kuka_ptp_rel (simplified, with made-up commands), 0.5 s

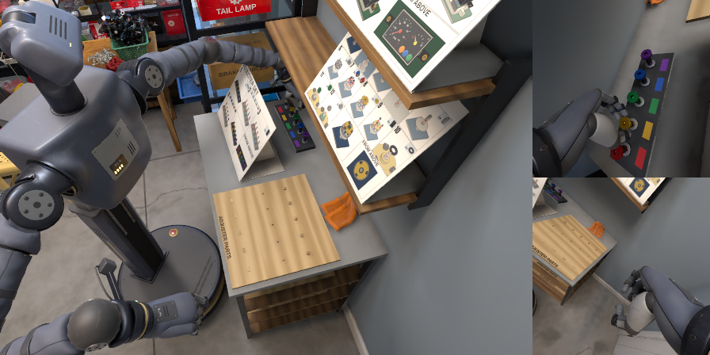R joints 37 77 -19 122 92 -74 -2, 442 -300 351, 0 0 -100, 76 65 0, 11, tips 17 28 107, 17 66 108, 6 43 74, -10 40 66, -21 39 60. L joints 21 74 -39 47 115 -48 -55, 418 697 69, -14 2 -99, -98 11 15, 24, tips 15 -26 125, 24 -65 125, 6 -66 125, -10 -42 57, -22 -42 51. Torso joints 789. Base. Camera 661 -401 1082, -19 55 -81, 95 31 -1

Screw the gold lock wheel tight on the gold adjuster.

R: PTP_REL {A1 0.17, A2 -0.17, A3 -0.08, A4 -0.01, A5 -0.12, A6 -0.17, A7 0.09}
R: GRIP(11.6)
L: PTP_REL {A1 0.99, A2 6.80, A3 -10.69, A4 15.68, A5 -30.36, A6 12.53, A7 69.02}
L: GRIP(30.2)
L: SET_thumb({thumb_x 0.0, thumb_y 0.2, thumb_z -0.2})
L: SET_index({index_x 0.0, index_y -1.8, index_z -0.1})
L: SET_middle({middle_x 0.0, middle_y -1.8, middle_z -0.1})
L: SET_ring({ring_x 0.1, ring_y 1.1, ring_z 8.0})
L: SET_little({little_x 0.5, little_y 1.9, little_z 7.4})
